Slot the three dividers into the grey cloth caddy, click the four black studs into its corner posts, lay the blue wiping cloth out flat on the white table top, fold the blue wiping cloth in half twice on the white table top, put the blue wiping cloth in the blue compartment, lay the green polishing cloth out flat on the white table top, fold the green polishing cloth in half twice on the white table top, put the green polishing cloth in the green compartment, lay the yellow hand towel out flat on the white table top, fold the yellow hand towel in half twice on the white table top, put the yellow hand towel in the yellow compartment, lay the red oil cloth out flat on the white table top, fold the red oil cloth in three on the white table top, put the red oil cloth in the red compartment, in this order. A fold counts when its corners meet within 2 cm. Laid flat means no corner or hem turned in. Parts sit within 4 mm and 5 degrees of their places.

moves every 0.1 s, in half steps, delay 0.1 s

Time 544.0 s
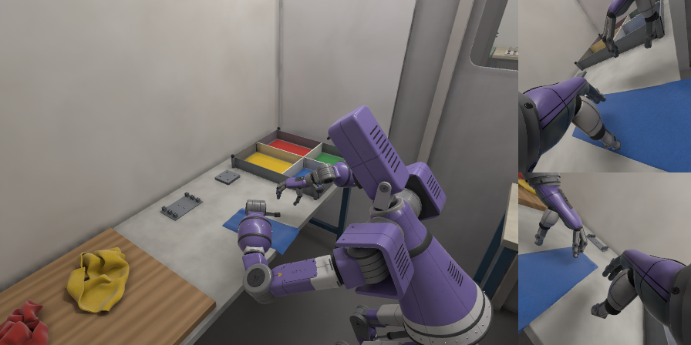C532 R526717539470595509409469526063t515508625i521586625m504586625r487586621e632697553 L494726511496599515507515401085t515503625i521404627m504401625r487401621e498698408

R490504484501498506500t500499500i500501500 L504494483508468498500t500499499i500496498m500503500r500503500
R492504483501498506500 L506494482508468498500t500499500i500496498
R494502483501498506500t500499500m500501500r501501500 L507494484506466501500t500498500i500499498m500503500r500503500e505510487
R494502483501498506500 L507494486506466501500t500495501i500494499m500501500
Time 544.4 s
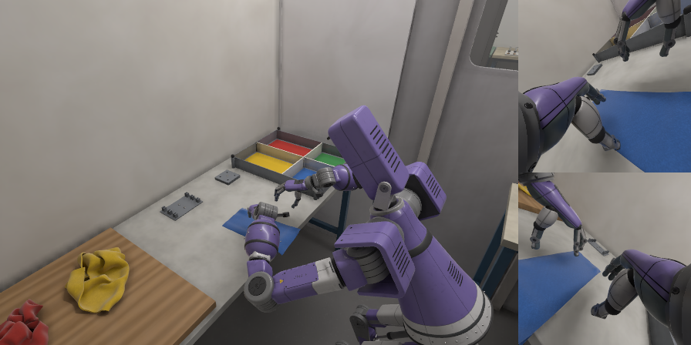C532 R524718536466593509410464525065t515507625i521587625m504587625r487587621e631699552 L495724507492598520532521408083t515503624i521405627m504404625r487404621e499701403

R494502483502498508500r500501500 L509496486508470500500t500497500i500494498m500502500r500503500
R494506481503500514500 L514496480518480506500i500500499m500502500
R495506477507500521500 L519494475524490515500t500498500i500504500m500504500r500503500
R498506472507500523500 L523494474527494519500i500505500
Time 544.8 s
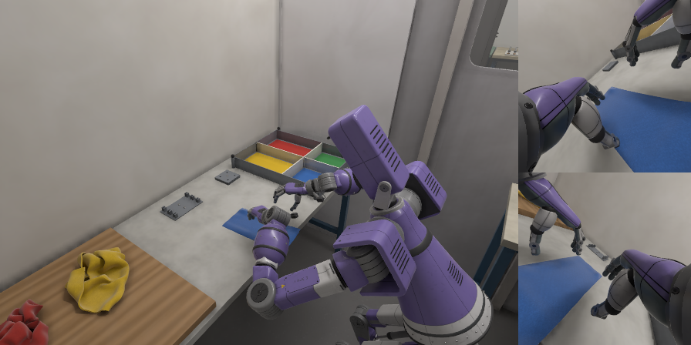C532 R522719532458590511413456523065t515507625i521587625m504587625r487588621e631702550 L497723504484595528548532418080t515499624i521402626m504406625r487407621e501704400

R502506471506500525500 L523494476529496518500t500497500i500504500m500503500r500503500
R504506470506500525500 L524498478529496518500i500504500m500502500
R506508470508498525500 L522500481529496518500t500497500i500504500m500503500r500503500e530534459
R508510470508498525500e524536472 L522500481528496516500i500504500
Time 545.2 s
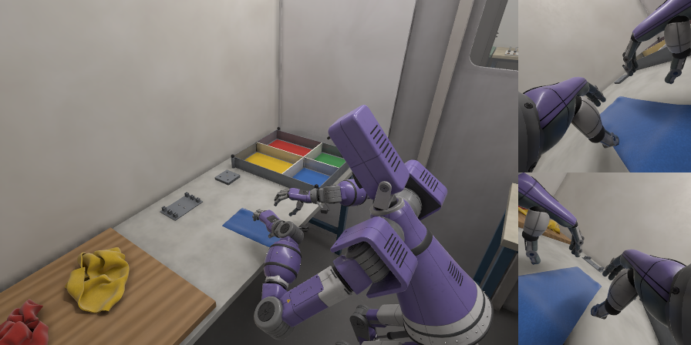C532 R522719525442580515423440520065t515507625i521587625m504587625r487588621e635711546 L501721499470584546545555429072t515496624i521407626m504410625r487410621e507712390

R511512469506500525500 L526502480528496516500t500498500i500504500m500503500
R515514468506500525500 L527506475529494518500t499500500i500499500m500501500
R521518467508500525500 L533512472527496519500t500495500i500501500m500502500
R537528463508500529500 L545524463527498521500t500499500i500502500m500501500
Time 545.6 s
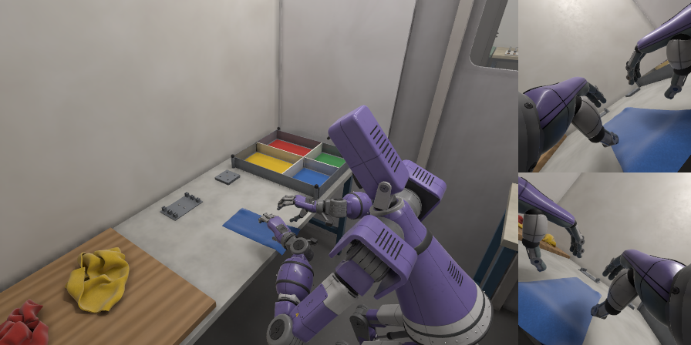C532 R524721519428567518436425517066t515507625i521587625m504587625r487588621e642719538 L507721495459567561539574445068t515494625i521410626m504412625r487411621e516720381

R549536460507500533500 L554536457527498521500t500497500i500502500e581538441
R549534464507500529500 L551536462524500517500t500502500i500502500r500501500
R539528473507502523500 L539532471520500514500m500499500
R533528480506502519500e545524408 L532532477517500511500
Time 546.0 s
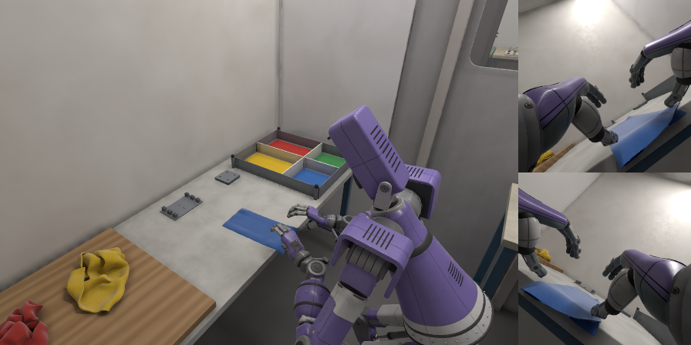C532 R533727511415548521453412512066t515507625i521587625m504587625r487588621e657731518 L517727487450548572528588460065t515493625i521412626m504413625r487412621e531728369

R529540483505500515500 L528538479514500509500
R521552485503500514500 L523550485512500510500
R507556492503500512500 L511560495508500507500
R491556504 L495562507
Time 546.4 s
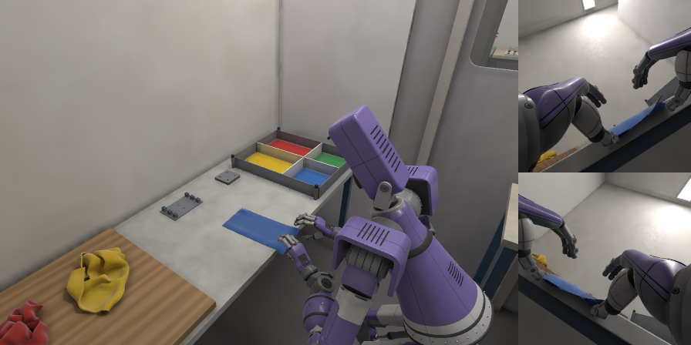C532 R539736507410538523464407510066t515507625i521587625m504587625r487588621e664733506 L523736483447537577521593470066t515494625i521413626m504412625r487412621e540730365

R478544511 L482548518
R470522513 L469524527500500500500
R470508513 L471508527
R474504510 L478500521
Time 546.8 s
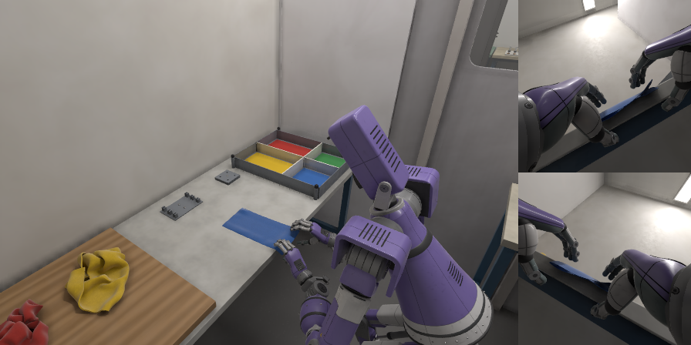C532 R534744509410536523465407509066t515507625i521587625m504587625r487588621e658734510 L518744488447536577521593471066t515494625i521413626m504412625r487412621e540733370

R485502505 L488500511
hold
L500500500
R500500500
L500500500
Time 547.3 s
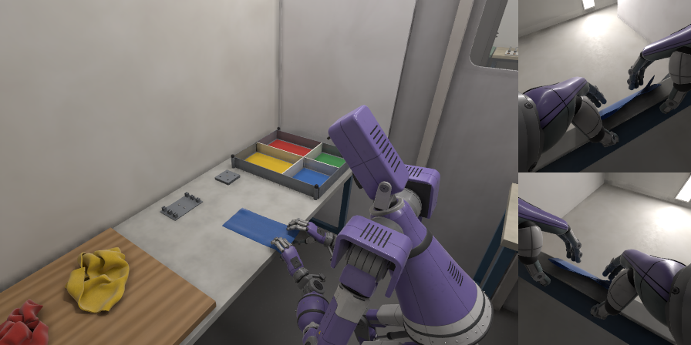C532 R531744511410536523465407509066t515507625i521587625m504587625r487588621e655736510 L516744490447536577521593470066t515494625i521413626m504412625r487412621e539733373

hold
hold
R500502500
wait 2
Ri500499500m500499500r500499500 Lm500501500r500501500
R502496500r500496500 L500498500t500499500i500499500r500504500
R504494499t500505500i500497500m500498500r500494500 L502494498t500496500i500502500r500505500
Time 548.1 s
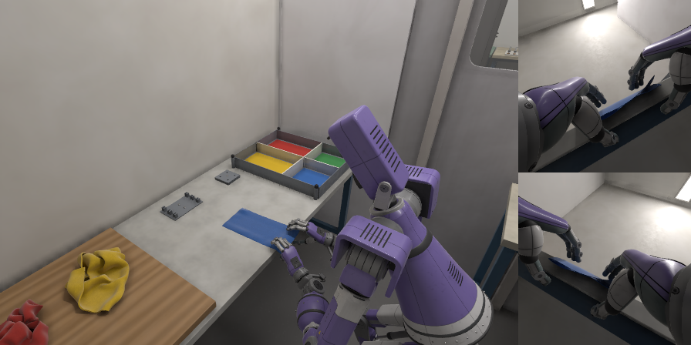C532 R531744511410536523465407509065t515507625i521587625m504587625r487588621e655736510 L516744490447536577521593470066t515494625i521413626m504412625r487412621e539733373

R506492501t500501500m500498500r500498500 L503490497t500499500m500502500r500502500
R508488500t500506500i500493500m500493500r500495500 L503488497t500494500i500507500m500508500r500506500
R506486501t500510500i500488500m500488500r500490500 L503486495t500490500i500511500m500512500r500510500
R506488501t500511500i500488500m500488500r500488500 L503486495t500489500i500511500m500512500r500512500
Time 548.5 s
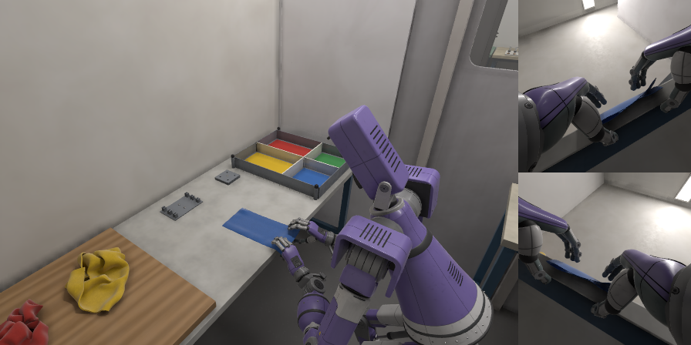C532 R532742511410536523465407509059t515509625i521583625m504584625r487583621e656735510 L516742489447536577521593470060t515491625i521415626m504416625r488417621e539733372

R508488500t500510500i500488500m500488500r500488500 L503488495t500490500i500512500m500512500r500512500
R508488500t500503500i500495500m500495500r500495500 L503490495t500497500i500506500m500505500r500504500
R506488501t500503500i500495500m500495500r500495500 L501490496t500497500i500506500m500505500r500504500
R504490501t500504500i500495500m500495500r500495500 L502492498t500496500i500506500m500505500r500504500e491494498
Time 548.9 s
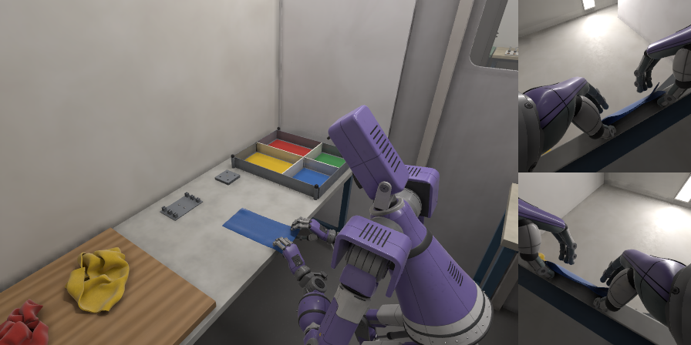C532 R534740511410536523465407509033t515521625i521569625m504570626r487569622e658734510 L517740488447536577521593470035t515480625i521429626m504430625r488431621e539732370

Rt500505500i500495500m500495500 Lt500495500i500506500m500505500
Rt500506500i500494500m500494500r500495500 Lt500494500i500506500m500505500r500504500
Rt500506500i500494500m500494500r500495500 L500500500t500494500i500506500m500505500r500504500
Rt500506500i500494500m500494500r500495500 Lt500494500i500506500m500505500r500504500
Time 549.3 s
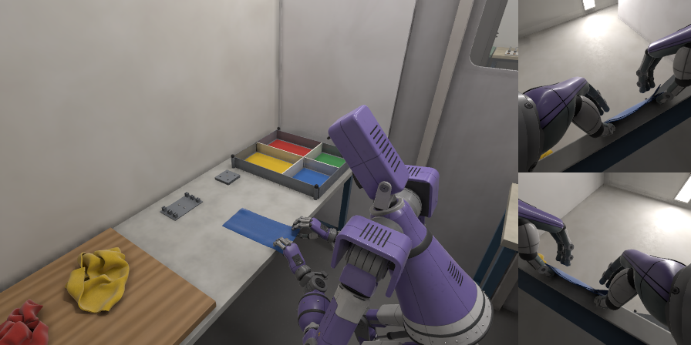C532 R534739511410536524465407509023t515525625i521563626m504564626r487564622e659734510 L517739488447536577521593470024t515475625i521436626m504435625r488435621e538732370

Rt500506500i500494500m500494500r500495500 Lt500494500i500506500m500506500r500504500
R500498500t500506500i500494500m500494500r500495500 L500498500t500494500i500507500m500506500r500504500
R498496500t500506500i500494500m500494500r500495500 L500496500t500494500i500507500m500506500r500504500
Rt500506500i500494500m500494500r500495500 Lt500494499i500507499m500506499r500504500
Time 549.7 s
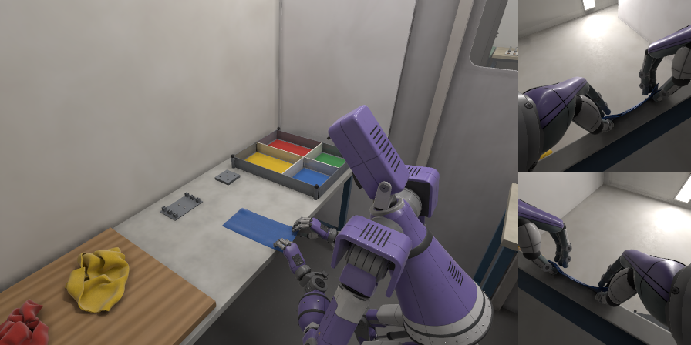C532 R534738511410536524465407509009t515533625i521556626m504557626r487558622e659734510 L517738488447536577521593470010t515468625i521443626m504442626r488440621e538732370

Rt500506500i500493499m500494500r500495500 Lt499494500i500507499m500506500r500504500
Rt500506499i500494498m500494499r500495500 Lt499495500i500506499m500505500r500504500
Rt500509499r500494500 Lt500494500m500505500r500505500
Rt500509497m500497498 Li500504499m500502499r500505500
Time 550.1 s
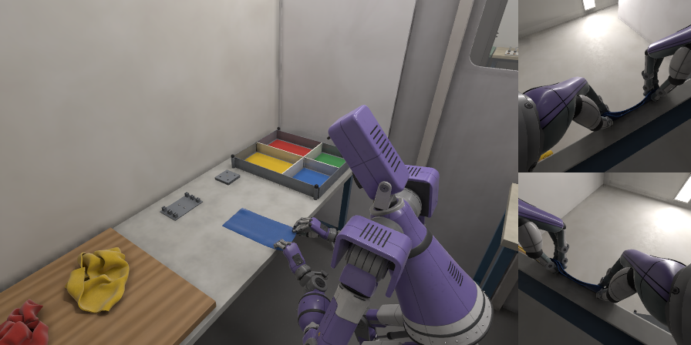C532 R534738511410536523465407509000t515536626i522550626m504551627r487551622e659734510 L517738488447536577521593470001t515464626i521449626m504448626r487445621e538732370

Rt501515496i499493498m501495498 Lt501489497i499507498m500503498r500507500
Rt501521493i498490496m501493497 Lt501483494i499510496m500505497
Rt501522493 Lt502480493i499512495m500506497
hold
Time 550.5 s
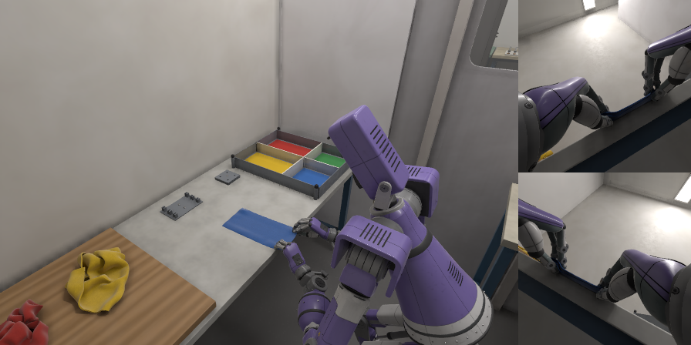C532 R534738511410536524465407509000t515536626i521550626m504551627r487547622e659734510 L517738488447536577521593470000t515464626i521450625m504449626r487452622e538732370

Lm501506498
R498496502499502496500 L496494501498500498500i498510496
R495490503498504492500 L492486502495502497500
R489482507495506489500t502517494i500490496m500494497e500522443 L491480504493502495500t501478493m500505497
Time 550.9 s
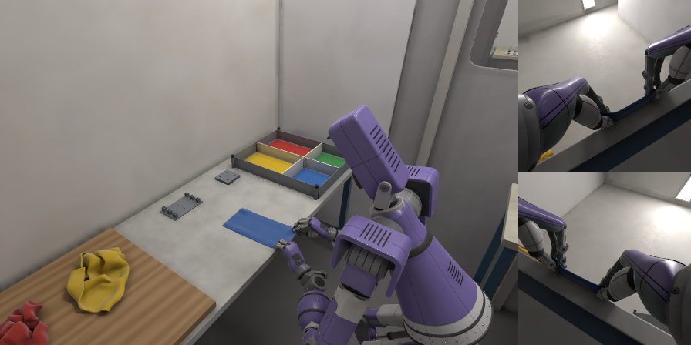C532 R534738511411538524463408510000t515537626i520550626m504551627r487547622e659734509 L517737488448538576522593469000t515465626i522451625m504451626r487453621e538731370

R488474511495508487500e491526434 L489476505490502494500t501479493
R483466516497508488500t501520493i500490496m500494497 L489474507488502492500t501480493
R477462515497504486500t501521493i499489496 L482472510486502491500t501480493
R471458519494502481500 L474468514483500489500t501478493
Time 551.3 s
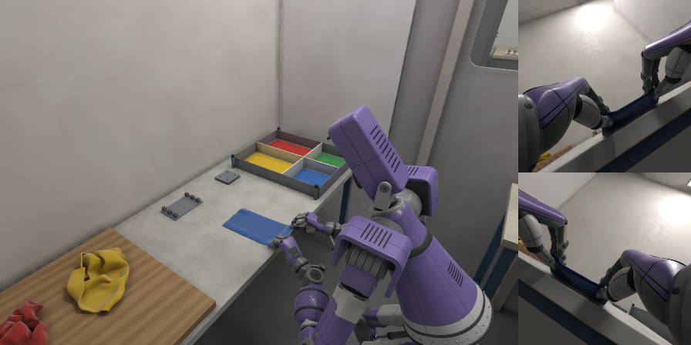C532 R531732513416547527455412515000t516537626i522550626m504548626r487547622e658738499 L515732489451546574526589462000t515464626i522451625m504452625r487453621e535730369

R470462521492500475500 L469464517483500489500
R468464523494500475500 L466462520483500487500
R468464522495500477500 L466464522481500488500
R466462522493500477500 L466464522481500488500
